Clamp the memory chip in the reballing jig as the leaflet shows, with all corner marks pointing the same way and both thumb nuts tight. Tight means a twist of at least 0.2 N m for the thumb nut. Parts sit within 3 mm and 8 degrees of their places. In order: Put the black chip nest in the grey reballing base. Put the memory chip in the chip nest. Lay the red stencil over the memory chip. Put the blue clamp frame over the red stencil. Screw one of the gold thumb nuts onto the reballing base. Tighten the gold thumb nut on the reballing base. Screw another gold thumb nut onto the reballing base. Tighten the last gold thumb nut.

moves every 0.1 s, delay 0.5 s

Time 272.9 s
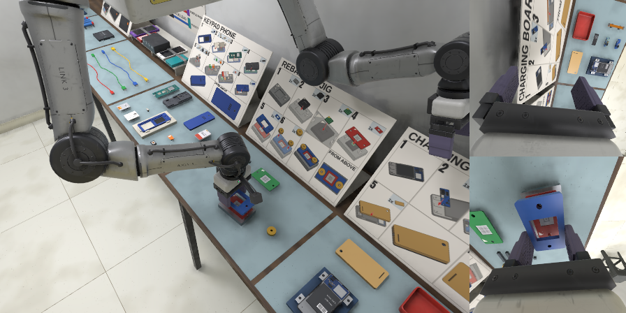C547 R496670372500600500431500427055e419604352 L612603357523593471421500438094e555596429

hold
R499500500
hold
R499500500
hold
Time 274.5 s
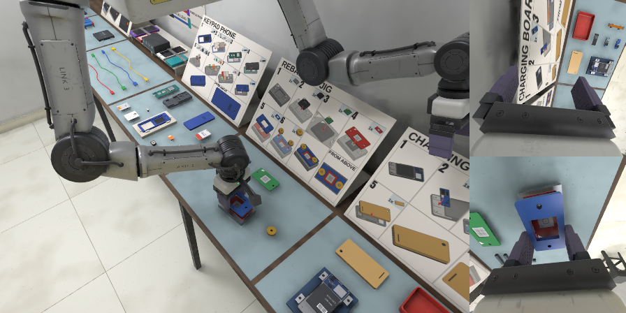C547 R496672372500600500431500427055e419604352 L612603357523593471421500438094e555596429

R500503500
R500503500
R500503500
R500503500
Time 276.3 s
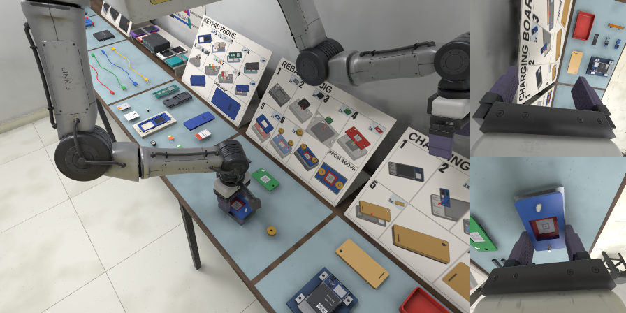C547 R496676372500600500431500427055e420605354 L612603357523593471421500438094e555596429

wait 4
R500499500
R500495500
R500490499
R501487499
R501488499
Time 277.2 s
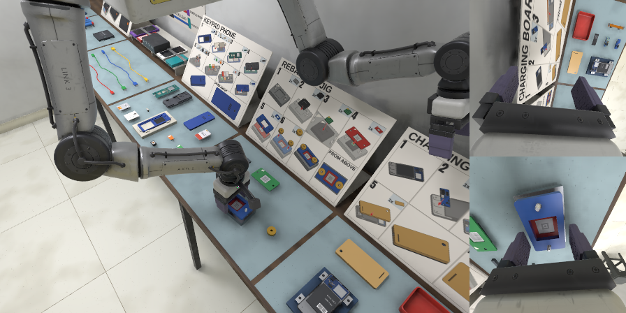C547 R495676372500600500431500427069e420605353 L612603357523593471421500438094e555596429

R501493500
hold
hold
R505498496500496500500
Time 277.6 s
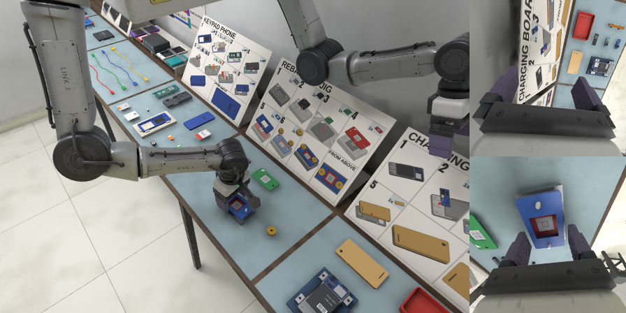C547 R495673372500600500431500427066e419604353 L612603357523593471421500438094e555596429

R510495491500492500494
R516494486500488500500
R520494483500486500500
R525495481500484500500
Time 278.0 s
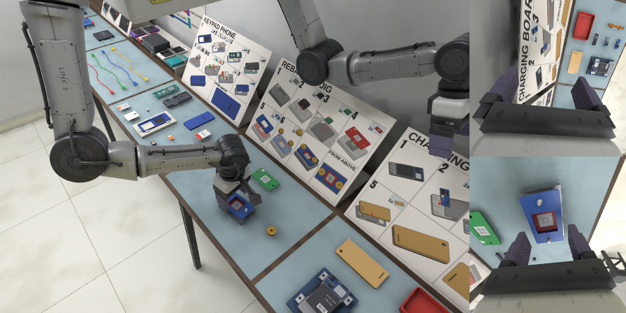C547 R496671372500600500431500427066e419604352 L612603357523593471421500438094e555596429

R527497479500483500494
R528500478500483500500
R527503478500483500494
R526507480500482500500
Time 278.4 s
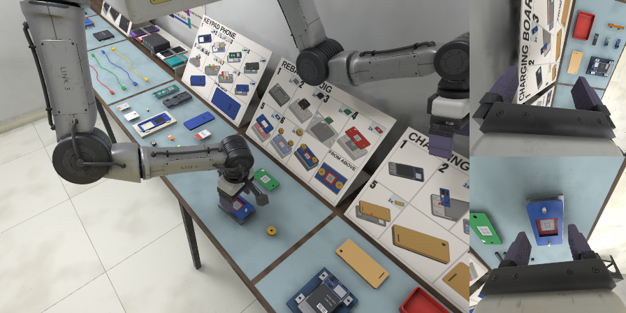C547 R501669367500600500443500418060e424602348 L612603357523593471421500438094e555596429

R524510483500482500494
R520512486500484500500
R516513488500485499496
R510514491500487499500
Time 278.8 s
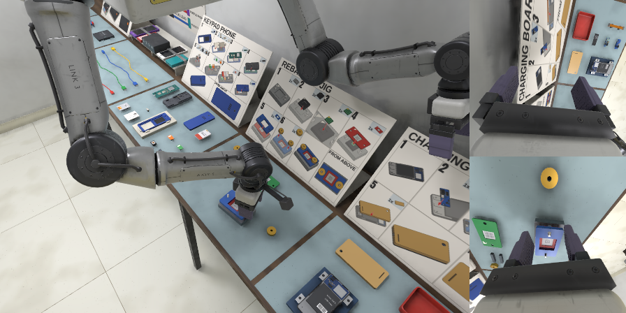C547 R513669358500600500464500407048e436598344 L612603357523593471421500438094e555596429

R507513494500490500500
R503508497499494500500
hold
hold
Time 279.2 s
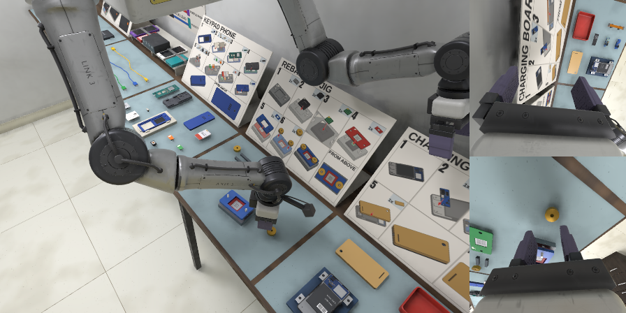C547 R520673353499600501485500401038e446596344 L612603357523593471421500438094e555596429

hold
hold
hold
hold
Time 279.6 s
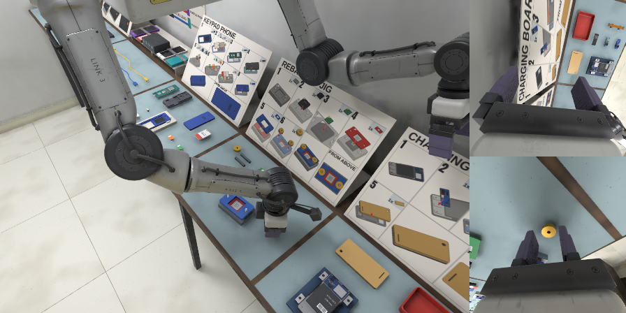C547 R523677350500600500498500400038e449595345 L612603357523593471421500438094e555596429

R500502500
R500504500
R500506500
R500506499
R501506499
R501506500501500500500
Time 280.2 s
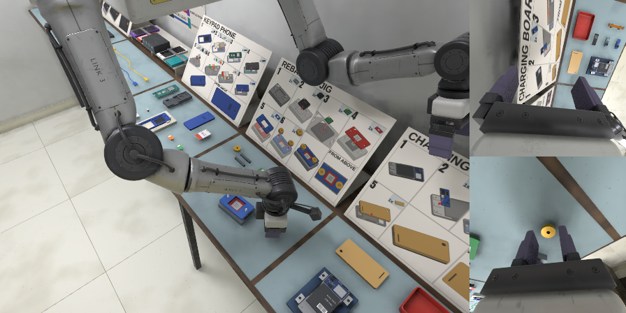C547 R523677350500600500498500400038e449595345 L612603357523593471421500438094e555596429

R501506500
R500505500
hold
hold
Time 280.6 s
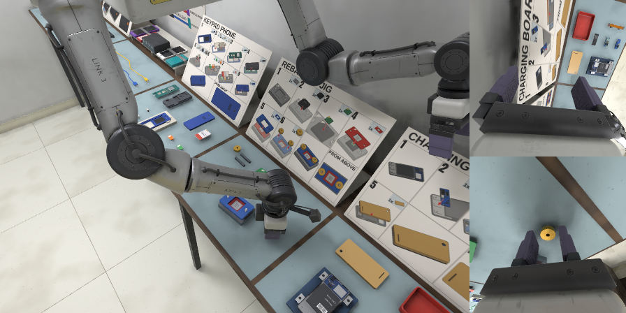C547 R523679350500600500498500400038e450596346 L612603357523593471421500438094e555596429

R500500500500500500496
hold
hold
hold
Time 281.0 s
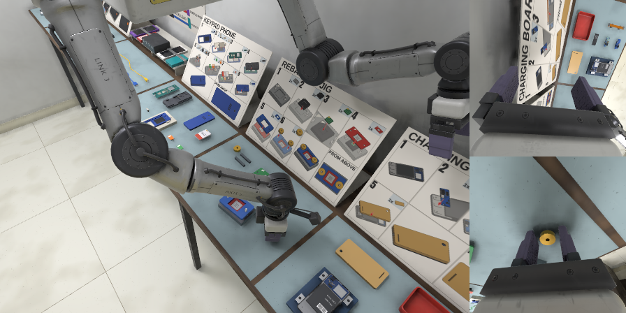C547 R523682350500600501498501400038e451596347 L612603357523593471421500438094e555596429

R500500500500500500496
hold
R500500500500500500496
hold
R500500500500500500496
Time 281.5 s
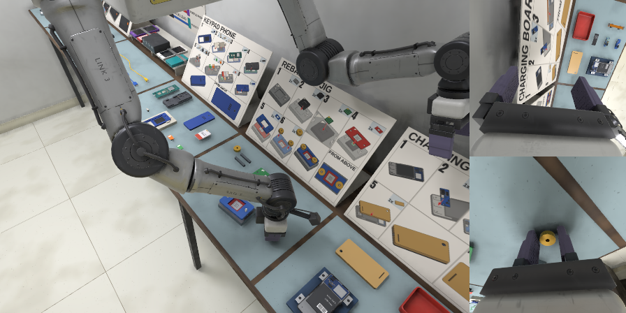C547 R523682350500600501498501400034e451596347 L612603357523593471421500438094e555596429

hold
R500500500500500500496
hold
R500500500500500500496
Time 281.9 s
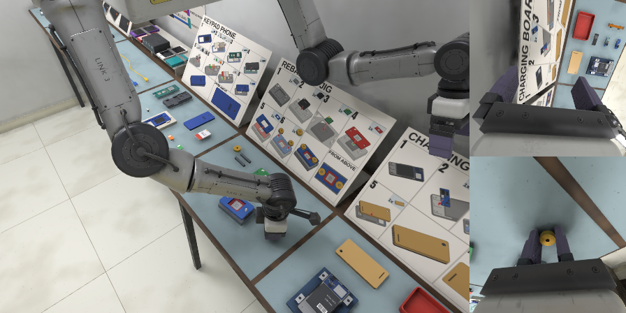C547 R523682350500600501498501400026e452596347 L612603357523593471421500438094e555596429

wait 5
R499495500e499497494
R499490500500499500500
R498486500500495500500
R497484503500490500500
R494483505500485500500
R492483506500483500500
R490484508500482500500
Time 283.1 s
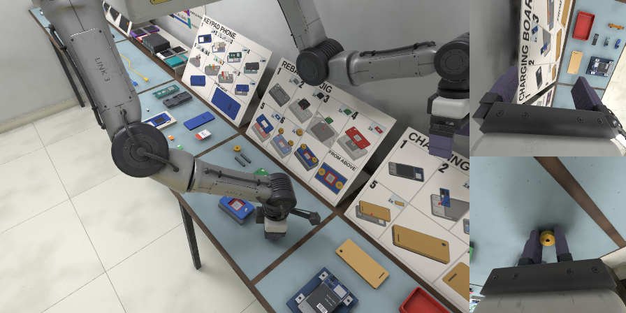C547 R523680350500600501498501400024e451595345 L612603357523593471421500438094e555596429

R489485510500481500500
R486488511500481500500
R485491511500481501500
R485495511500481501500
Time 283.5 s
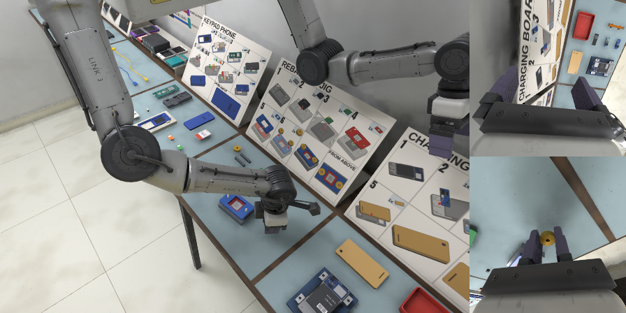C547 R521673352500600500517500401024e447593341 L612603357523593471421500438094e555596429

R486497511500480500500
R486499510500481500500
R487501510500483500500
R489503509500486500500
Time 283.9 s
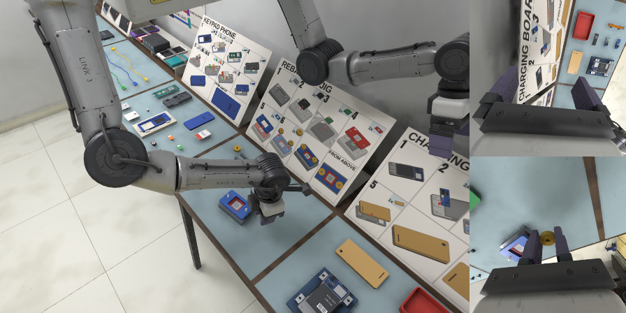C547 R516668355500600500539500408024e442591336 L612603357523593471421500438094e555596429

R490505508501489500500
R491506506501493500500
R493506504
hold
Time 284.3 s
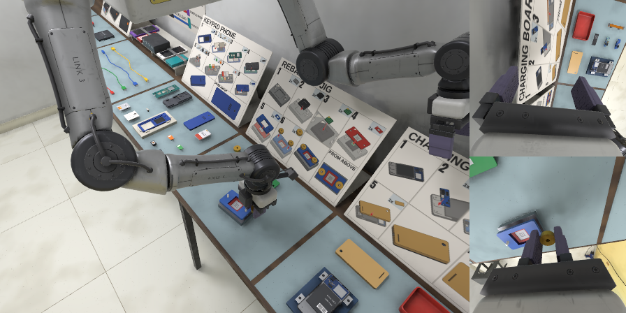C547 R510667360500600500563500422024e439590334 L612603357523593471421500438094e555596429

R499501501
hold
hold
hold
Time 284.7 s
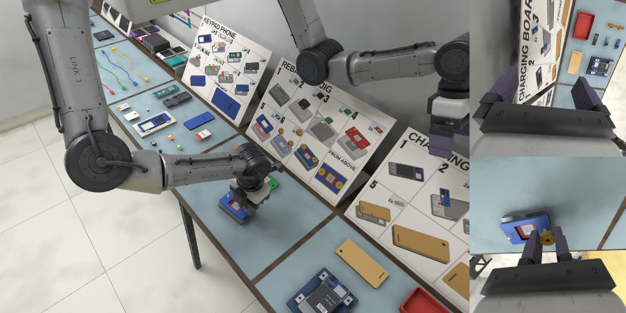C547 R506669363500600501573500431024e437591334 L612603357523593471421500438094e555596429

hold
hold
R500501499
R499501499499500500500
R499501499
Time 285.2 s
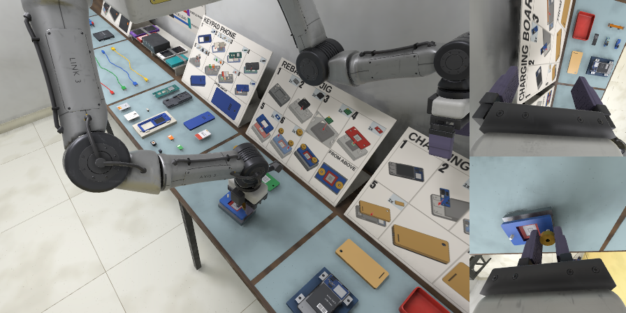C547 R505670363500600501573500431024e436591334 L612603357523593471421500438094e555596429

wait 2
R500501500
hold
R500501500
R500501499
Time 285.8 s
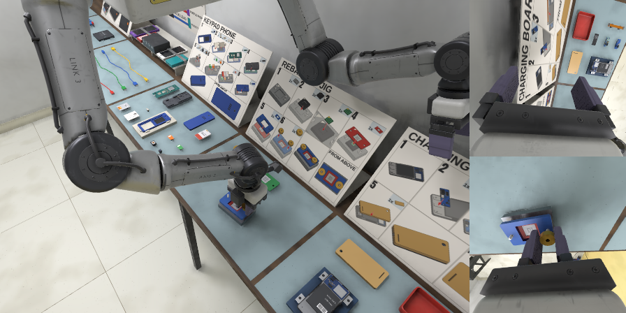C547 R505670363500600500573500431024e436591334 L612603357523593471421500438094e555596429

hold
R500501500
R500501500
R500501500
R500501500
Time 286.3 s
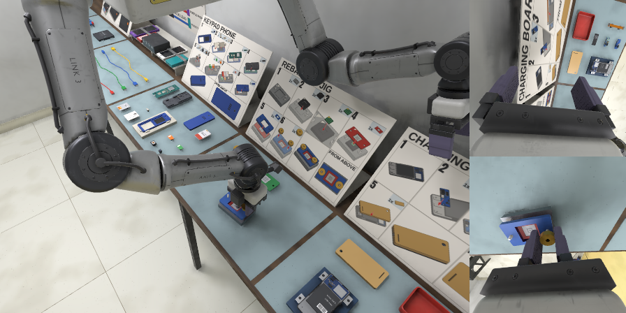C547 R505671363500600500573500431024e436591334 L612603357523593471421500438094e555596429

R500501500
R500502500
hold
R500499500
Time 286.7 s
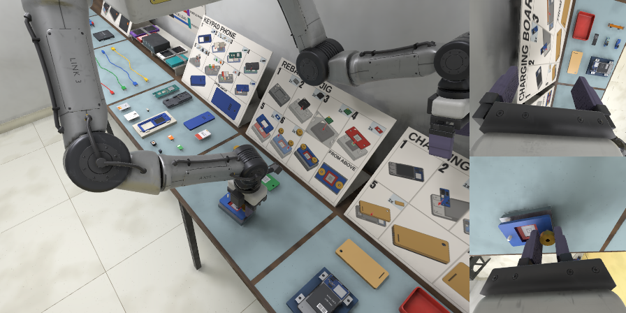C547 R505671362500600500573500431024e436591334 L612603357523593471421500438094e555596429

hold
R500499499
hold
R500500500
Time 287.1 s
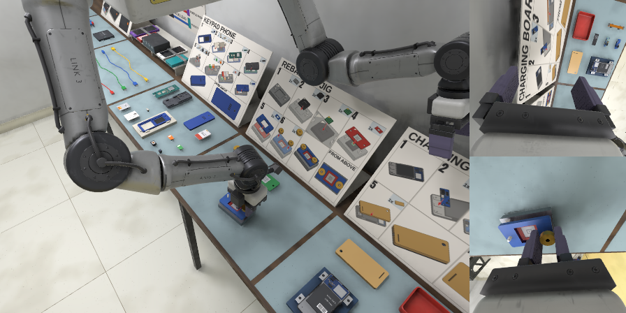C547 R505672363500600500573500431024e437591334 L612603358523593471421500438094e555596429

hold
hold
hold
hold
hold
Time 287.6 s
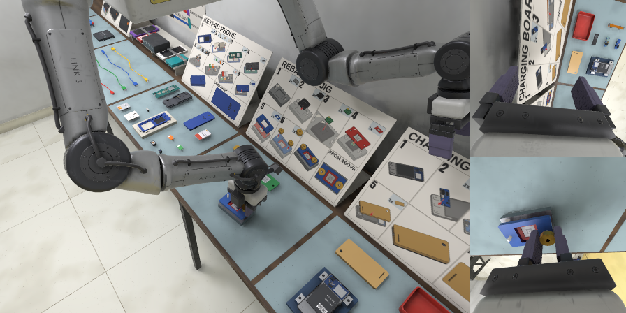C547 R505671363500600500573500431024e437591334 L612603357523593471421500438094e555596429

hold
hold
R500501500
hold
R501501500
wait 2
R500500500
R500501500
hold
R500501500
R500501500
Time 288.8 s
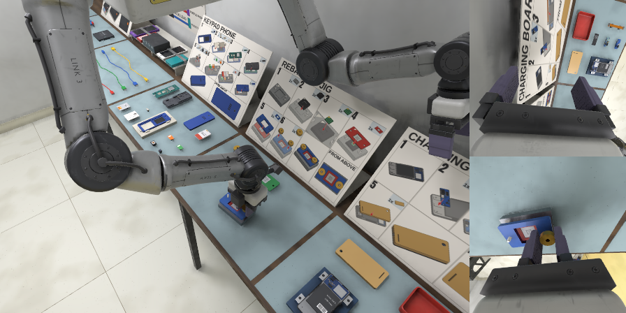C547 R505672363500600500573500431024e437591334 L612603357523593471421500438094e555596429

hold
R500501500
hold
R500501500
hold
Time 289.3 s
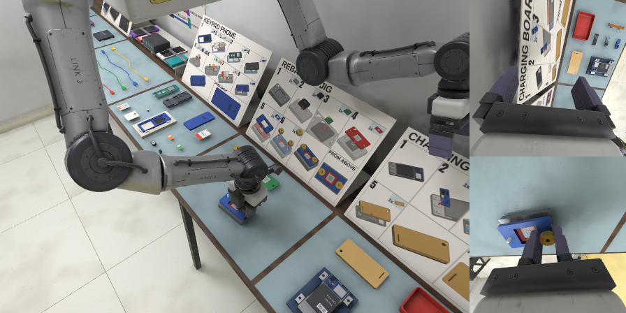C547 R505672363500600500573500431024e437591335 L612603357523593471421500438094e555596429

hold
R500501500
hold
hold
R500502500
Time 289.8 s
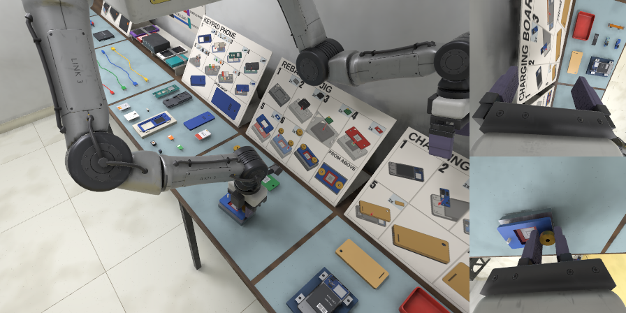C547 R505672363500600500573500431024e437592335 L612603357523593471421500438094e555596429

hold
R500500500
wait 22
R500500500500503500500
R500500500500509500500
R500500500500514500500
R500500500500516500500
R500500500500517500500
R500500500500517500500
R500500500500516500500
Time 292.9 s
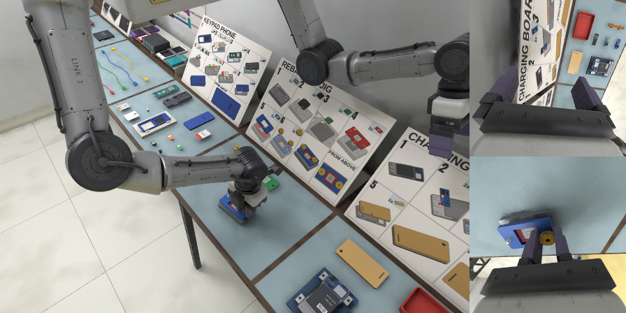C547 R505672363500600500571500429024e436592335 L612603357523593471421500438094e555596429

R500500500500516500500
R500500500500516500500
R500500500500516500500
R500500500500516500500
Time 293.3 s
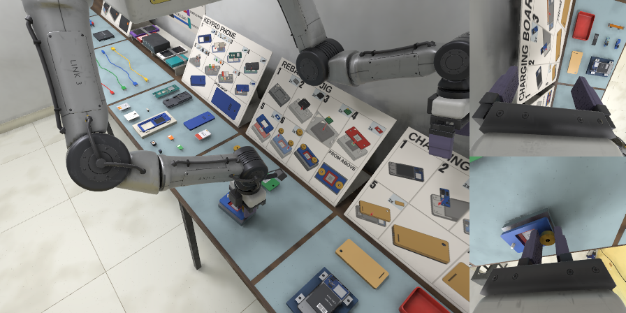C547 R505672363500600500553500415024e435594338 L612603357523593471421500438094e555596429

R500500500500516500500
R500500500500517500500
R500500500500517500500
R500500500500516500500
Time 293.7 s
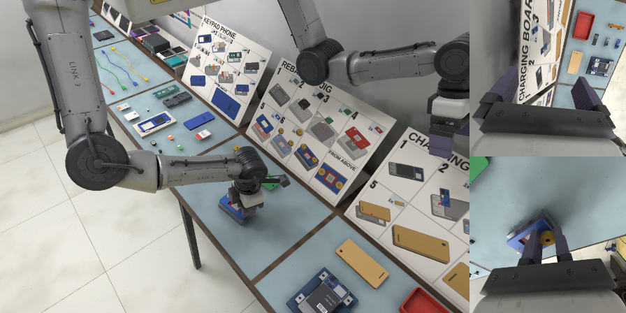C547 R505672363500600500529500404024e433596340 L612603357523593471421500438094e555596429

R500500500500516500500
R500500500500516500500
R500500500500516500500
R500500500500513500500
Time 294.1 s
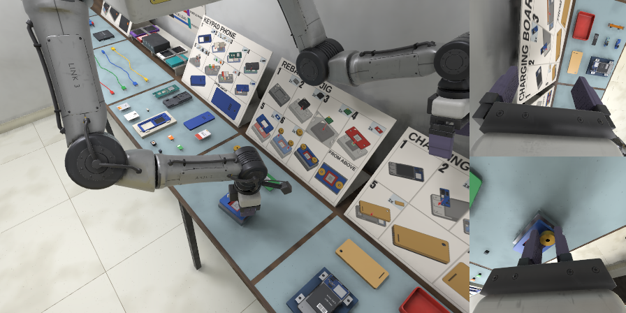C547 R506672363500600500509500400024e431598343 L612603357523593471421500438094e555596429

R500500500500507500500
hold
hold
R500500500500507500500
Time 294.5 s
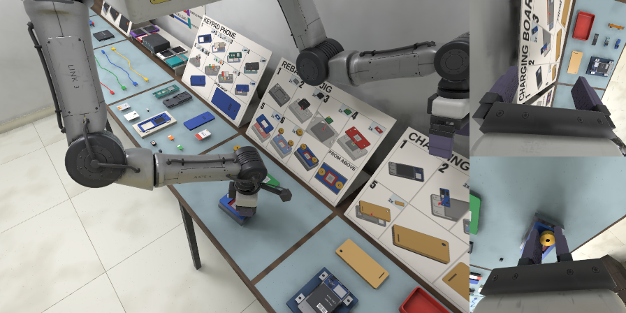C547 R506672363500600500483500401024e430600345 L612603357523593471421500438094e555596429

R500500500500522500500
R500500500500535500500
R500500500500540500500
R500500500500539500500
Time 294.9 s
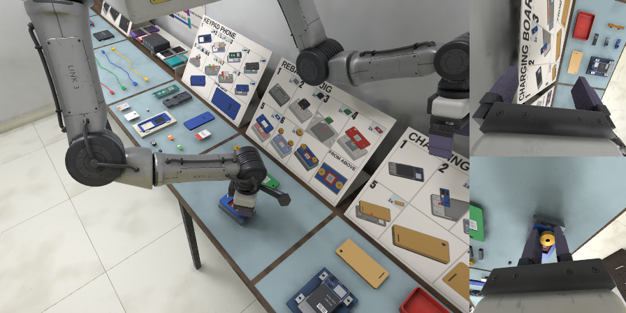C547 R506672363500600500477500403024e430601346 L612603357523593471421500438094e555596429

R500500500500539500500
R500500500500540500500
R501500500500540500500
R501500500499540500500
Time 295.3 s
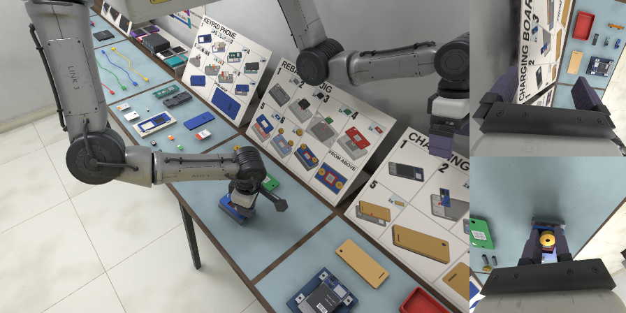C547 R506673363500600500446500416024e428604352 L612603357523593471421500438094e555596429

R500500499499539500500
R500500499500539500500
R500500499500540500500
R500500499500540500500
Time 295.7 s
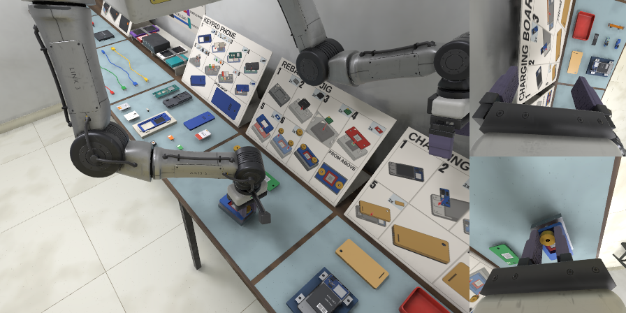C547 R506673363500600500409500458024e426608361 L612603357523593471421500438094e555596429

R500500499500539499500
R500500499500539499500
R500500499500540500500
R500500500499540500500
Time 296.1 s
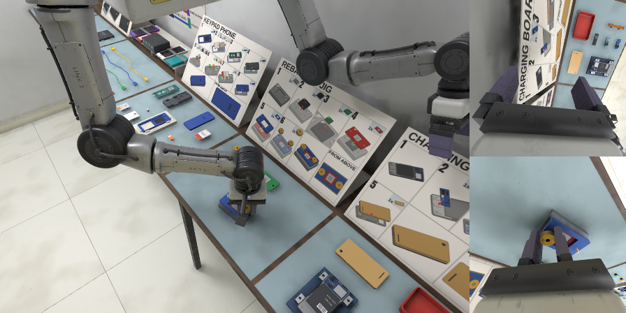C547 R506673362500600500401500513024e426611371 L612603358523593471421500438094e555596429

R500500500499539500500
R500500500500539500500
R500500500500540500500
R500500500500540500500
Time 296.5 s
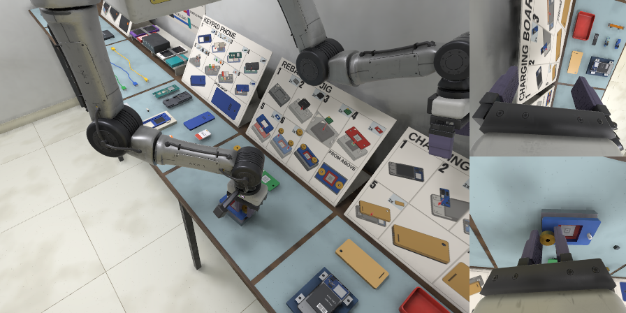C547 R505673362500600500428500570024e427613382 L612603358523593471421500438094e555596429

R500500500500532500500
R500500500500517500500
hold
R500500500500501500500
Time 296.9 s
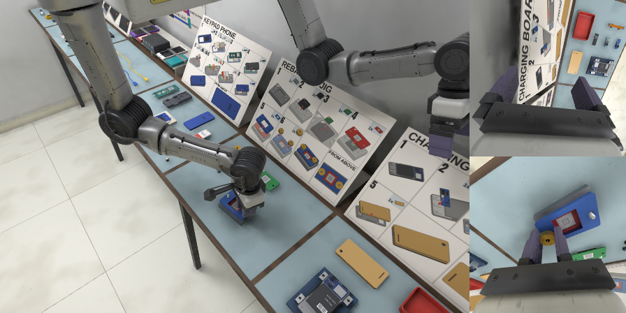C547 R505673362500600500469500595024e431613394 L612603358523593471421500438094e555596429

hold
hold
R500500500500500500515
R500500500500500500514
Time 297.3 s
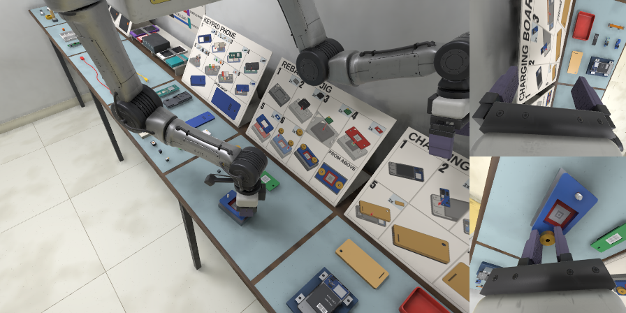C547 R505673362500600500506500600024e434612400 L612603357523593471421500438094e555596429

hold
hold
hold
hold
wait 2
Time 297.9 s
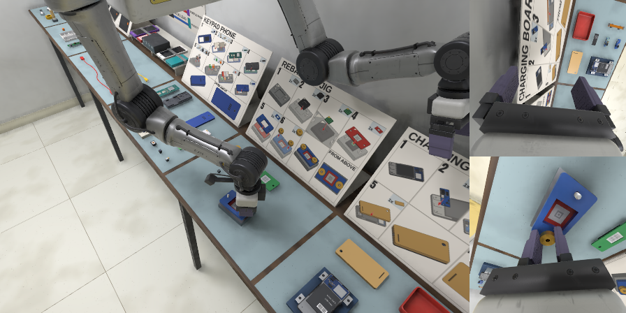C547 R505673362500600500506500600028e434612400 L612603357523593471421500438094e555596429

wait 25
Re496501493
Re490502481
Re486502471
Re486501467
R500500500e488500466
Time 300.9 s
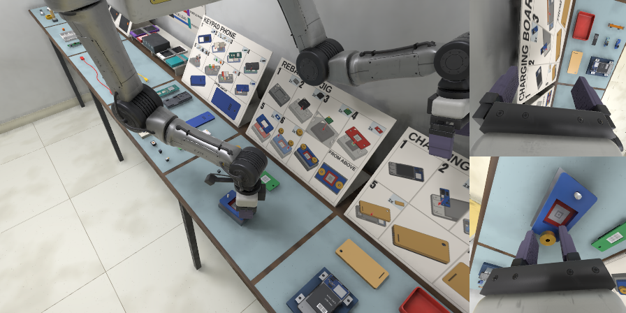C547 R505673362500600500506500600038e434612400 L612603357523593471421500438094e555596429

Re490499467
Re494498477
hold
hold
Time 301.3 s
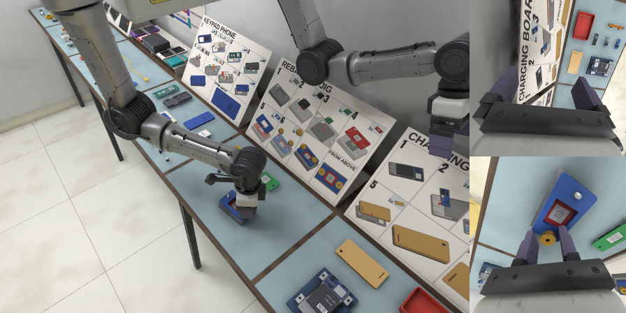C547 R505673362500600499506501600038e430613390 L612603357523593471421500438094e555596429

hold
hold
R500500500500499500500
R500500500500488500500
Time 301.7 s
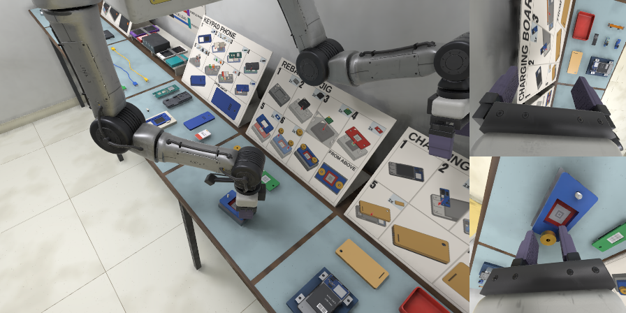C547 R505673362500600500507500600038e427612381 L612603357523593471421500438094e555596429

R500500500500476500500
R500500499500469500500
R500500499500468500500
R500500500500467500500
R500500500500467500500
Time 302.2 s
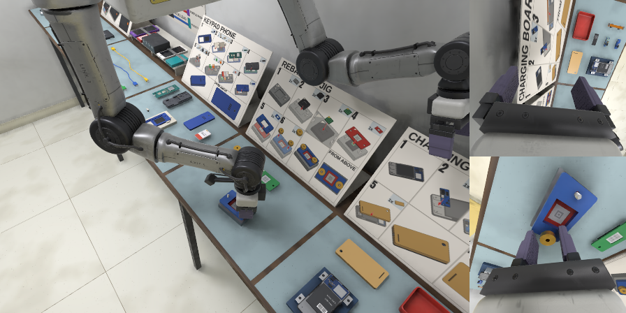C547 R505673362500600500501500600038e427612380 L612603358523593471421500438094e555596429

R500500500500467500500
R500500500501468500500
R500500500501468500500
R500500500500468500500
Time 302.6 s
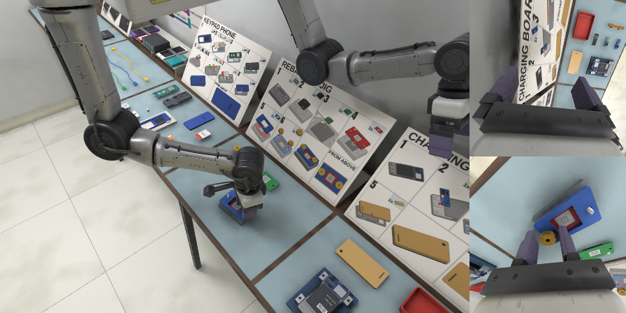C547 R505673362500600499451501587038e426611373 L612603357523593471421500438094e555596429

R500500500500468500500
R500500500500468500500
R499500499500467500500
R500500500500467500500
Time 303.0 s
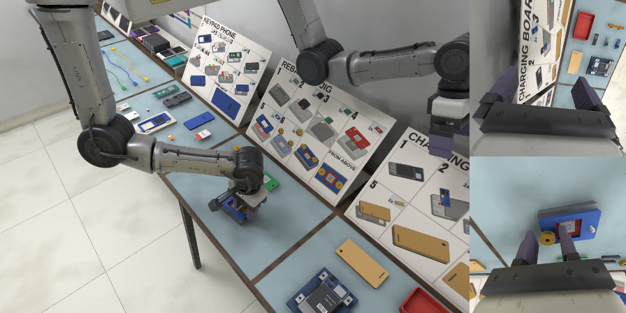C547 R505673362500600500421500561038e426609366 L612603357523593471421500438094e555596429

R500499500500467500500
R500500500500468501500
R500500500501468501500
R500500500501468500500
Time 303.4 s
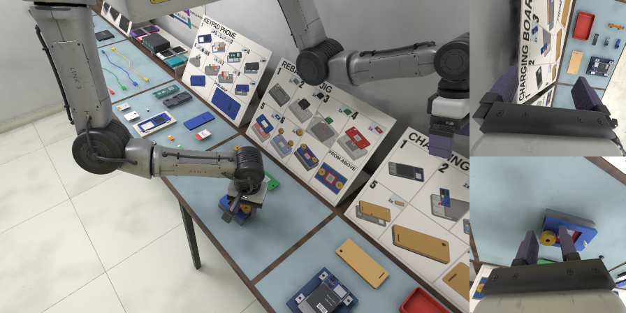C547 R505673362500600499401500513038e426607359 L612603357523593471421500438094e555596429

R500500500500467500500
R500500500500467500500
R501500501500468500500
R500500500500468500500
